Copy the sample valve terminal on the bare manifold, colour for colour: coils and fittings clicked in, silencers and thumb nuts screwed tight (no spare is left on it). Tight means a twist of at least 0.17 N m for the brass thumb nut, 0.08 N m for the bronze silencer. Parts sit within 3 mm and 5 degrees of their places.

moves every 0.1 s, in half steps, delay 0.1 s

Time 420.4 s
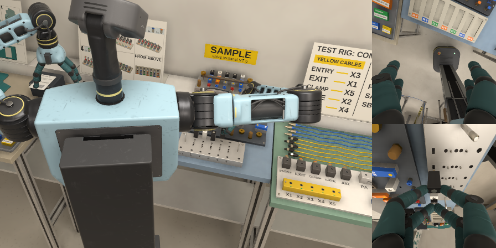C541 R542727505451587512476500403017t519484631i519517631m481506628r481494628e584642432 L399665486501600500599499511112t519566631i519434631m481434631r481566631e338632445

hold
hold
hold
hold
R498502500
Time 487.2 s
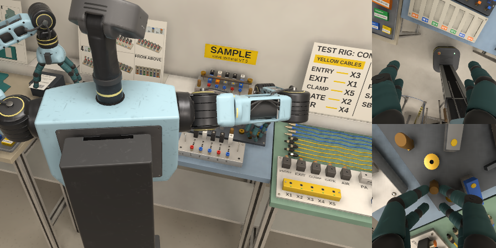C541 R580742510499600499569501572015t518485631i519516631m481517631r481484631e581651443 L399665486501600500599499511112t519566631i519434631m481434631r481566631e338633445

Rt500502499i500497499m500498499r500502499
Rt500505498i500492497m500495497r500505497
Ri500491497m500495497r500505497
Rm500495498r500505498
hold
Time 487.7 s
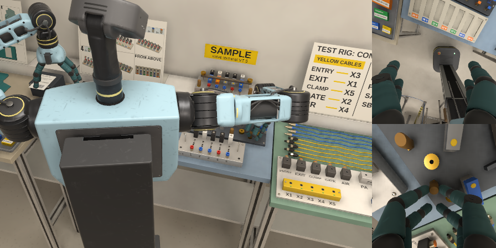C541 R580742510499600499569501572013t518486630i519515631m481510629r481490629e581651443 L399665486501600500599499511112t519566631i519434631m481434631r481566631e338633445

Rt500505499
hold
hold
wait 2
R498490498
R498478498
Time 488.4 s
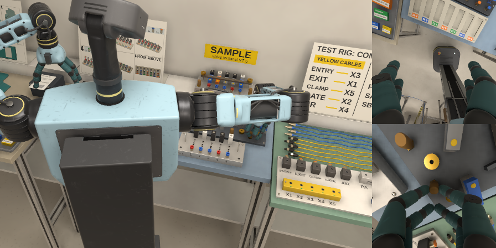C541 R580742510499600499569501572013t518486631i519515631m481508628r481492628e581651443 L399665486501600500599499511112t519566631i519434631m481434631r481566631e338633445

R498458496
R495440490502498500500
R488424475502490500500
R481420455500482500500
R468436428500470500500
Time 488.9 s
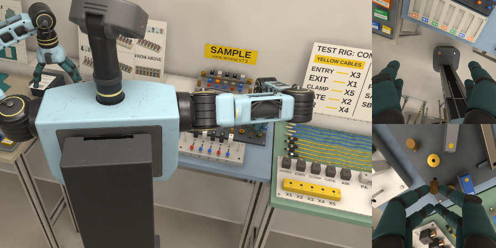C541 R579733509500600500568500573013t518486631i519515631m481508628r481492628e583647439 L399665486501600500599499511112t519566631i519434631m481434631r481566631e338633445

R456460406498460500500
R449482391498452500500
R447494385498450500500
R449504389498452502500e490452432
R452514399498458502500
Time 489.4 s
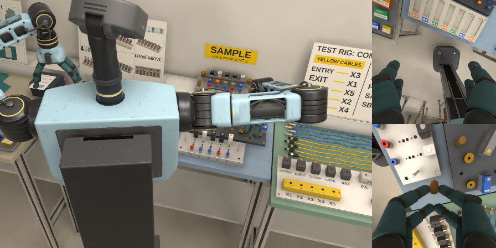C541 R571725490501600501544499590013t518486631i519515631m481508628r481492628e583634424 L399665486501600500599499511112t519566631i519434631m481434631r481566631e338633445

R466534430498472502500
R482550463
R493548486
R498536498498498500500
hold
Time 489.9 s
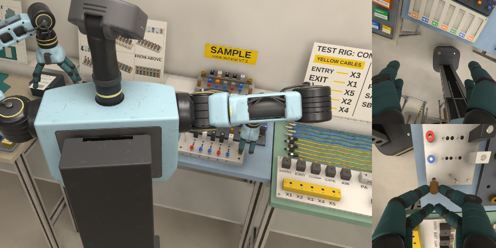C541 R565732477500600500526500597013t518486631i519515631m481508628r481492628e582630419 L398665486501600500599499511112t519566631i519434631m481434631r481566631e338633445

R498506498
hold
hold
hold
hold
